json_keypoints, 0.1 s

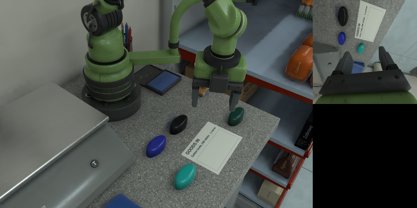R 227 233 181, 0 0 -100, 28 96 0, 68. Camera 675 56 578, -74 9 -66, 11 99 0
{"arm": {"points": [227.2, 232.4, 300.6, 214.4, 190.6, 180.5, 239.1, 275.1, 180.8]}}

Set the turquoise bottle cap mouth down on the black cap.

{"arm": {"points": [255.3, 205.9, 255.6, 234.4, 167.6, 135.5, 275.5, 245.4, 135.8]}}
